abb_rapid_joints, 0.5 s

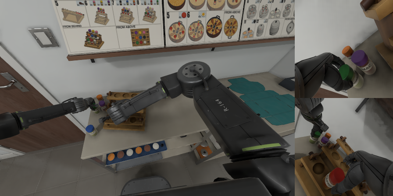R joints 95 1 -114 102 42 -75 110, 482 107 144, 15 2 -99, 98 13 15, 72, tips 13 -3 105, 17 81 106, 3 82 105, -10 82 102, -24 82 89. L joints 82 54 -112 89 30 -42 85, 612 325 65, 15 3 -99, -97 -20 -15, 35, tips 13 -13 104, 18 -62 105, 3 -60 105, -10 -55 102, -23 -57 92. Torso joints 730. Base. Camera 133 -7 620, 68 -8 -73, -11 -99 0
T_ROB_R: MoveAbsJ [94.9,1.2,-113.9,102.2,41.9,-74.9,109.6], vmax, fine, tool0;
T_ROB_R: g_MoveTo 72.3;
T_ROB_R: Set_thumb [12.7,-3.3,104.5];
T_ROB_R: Set_index [17.5,81.4,105.6];
T_ROB_R: Set_middle [3.0,81.9,105.4];
T_ROB_R: Set_ring [-10.4,82.2,102.0];
T_ROB_R: Set_little [-23.8,82.4,88.8];
T_ROB_L: MoveAbsJ [81.5,54.1,-112.0,89.3,30.2,-41.9,85.3], vmax, fine, tool0;
T_ROB_L: g_MoveTo 35.3;
T_ROB_L: Set_thumb [13.2,-13.5,104.5];
T_ROB_L: Set_index [18.4,-62.3,105.4];
T_ROB_L: Set_middle [3.4,-60.5,105.0];
T_ROB_L: Set_ring [-10.3,-54.8,102.0];
T_ROB_L: Set_little [-22.7,-56.8,92.0];
Set_torso [730.1];
Set_base [0.0,0.0,0.0];

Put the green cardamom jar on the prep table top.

T_ROB_R: MoveAbsJ [95.0,1.6,-113.9,102.3,41.8,-74.7,109.4], vmax, fine, tool0;
T_ROB_R: g_MoveTo 72.7;
T_ROB_R: Set_thumb [12.8,-3.6,104.3];
T_ROB_R: Set_index [17.5,81.5,105.5];
T_ROB_R: Set_middle [3.0,82.1,105.4];
T_ROB_R: Set_little [-24.1,82.2,88.9];
T_ROB_L: MoveAbsJ [81.4,54.0,-112.0,89.2,30.1,-41.9,85.4], vmax, fine, tool0;
T_ROB_L: g_MoveTo 20.4;
T_ROB_L: Set_thumb [15.5,-32.2,100.6];
T_ROB_L: Set_index [17.6,-48.8,102.4];
T_ROB_L: Set_middle [3.6,-55.4,103.7];
T_ROB_L: Set_ring [-10.4,-55.2,102.0];
T_ROB_L: Set_little [-22.6,-57.2,92.0];
Set_base [-0.1,0.1,0.0];
